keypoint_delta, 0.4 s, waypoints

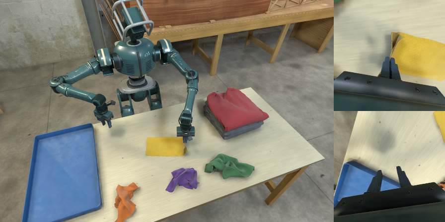R -387 974 867, 1 100 -1, 89 -1 -45, 40. L 121 1067 808, 3 100 0, -100 3 1, 2. Base. Camera 1938, 0 70 71, 100 0 0

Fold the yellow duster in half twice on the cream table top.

R500500500 L451464501508500500517497500 B500500500
